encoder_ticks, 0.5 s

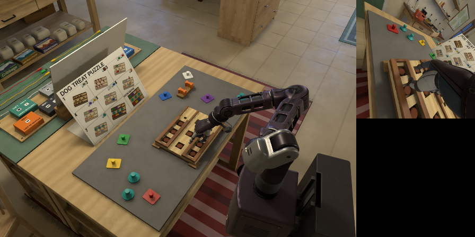R joints 76 113 -96 130 88 -36 -10, 281 -357 87, 0 0 -100, 91 41 0, 8, tips 25 43 99, 22 92 103, 4 35 78, -8 32 50, -18 32 46. Torso joints 632. Base. Camera 115 467 1120, 22 -65 -73, -95 -32 0
2911,3332,957,3530,3050,1635,1939,8,25,43,99,22,92,103,4,35,78,-8,32,50,-18,32,46,632,0,0,2048

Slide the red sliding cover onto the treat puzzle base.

2911,3332,957,3529,3050,1634,1939,80,13,-11,104,20,89,104,6,90,105,-8,33,54,-17,33,49,632,0,0,2048
